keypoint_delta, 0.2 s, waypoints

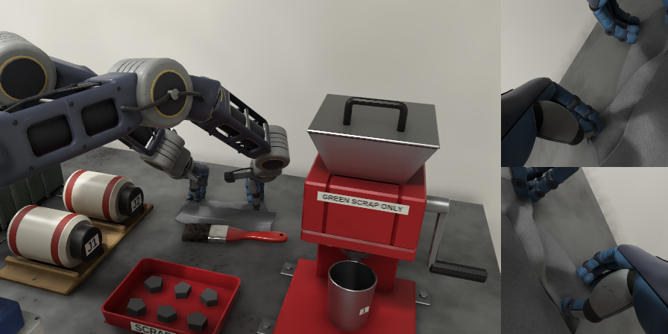R 14 568 941, 0 100 0, -17 0 99, 33, tips 12 16 104, 18 62 105, 4 62 105, -11 63 102. L -118 562 963, 1 99 13, -42 12 -90, 0, tips 13 -30 105, 18 -42 105, 3 -42 105, -11 -38 102. Camera 580, 0 45 89, 100 -1 0

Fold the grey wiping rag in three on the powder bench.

R508502501496501495503501505t500500501i499501500m500501500r500500500 L500500500t501487495i499507497m501503498r500499500
